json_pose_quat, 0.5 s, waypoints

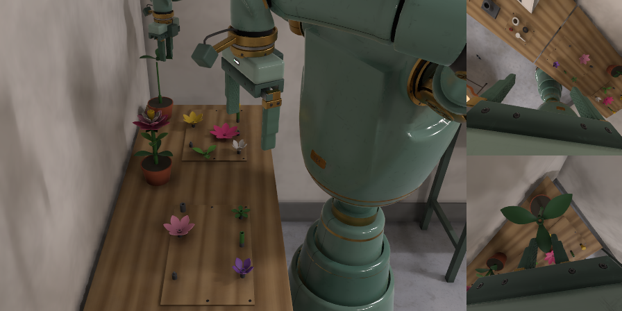R 288 -708 244, 1 0 -100, -83 -56 0, 28. L 436 180 488, 0 0 -100, 0 -100 0, 110. Base. Camera 736 739 858, -36 -74 -56, -90 43 1
{"right": {"position": [0.288, -0.708, 0.244], "rotation": [0.000, -0.884, 0.468, -0.004], "gripper": 0.028}, "left": {"position": [0.436, 0.180, 0.488], "rotation": [0.000, 1.000, 0.001, 0.002], "gripper": 0.110}, "base": [0.000, 0.000, 0.000]}

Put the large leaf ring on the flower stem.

{"right": {"position": [0.292, -0.711, 0.228], "rotation": [-0.001, -0.884, 0.468, -0.005], "gripper": 0.020}, "left": {"rotation": [0.000, 1.000, 0.000, 0.000]}}
